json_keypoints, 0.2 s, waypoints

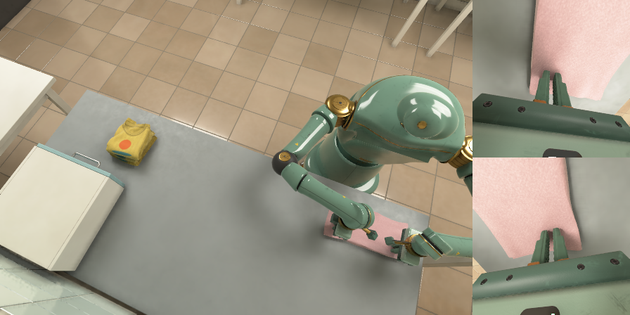R 568 -94 16, -1 1 -100, 100 0 -1, 9. L 566 124 15, -1 1 -100, -100 1 1, 8. Base. Camera 850 -365 1060, -35 -17 -92, -38 92 -2
{"right": {"points": [568.5, -95.4, 136.0, 553.2, -94.3, 16.1, 582.1, -94.2, 15.9]}, "left": {"points": [566.8, 122.9, 135.2, 551.9, 123.8, 15.3, 579.9, 123.5, 15.1]}, "base": [0.0, 0.0, 0.000]}

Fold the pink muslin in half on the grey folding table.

{"right": {"points": [568.7, -95.1, 153.6, 551.4, -94.0, 34.0, 580.8, -93.9, 33.3]}, "left": {"points": [566.5, 122.4, 148.5, 545.6, 123.5, 28.9, 583.5, 123.2, 28.2]}, "base": [0.1, 0.2, 0.000]}
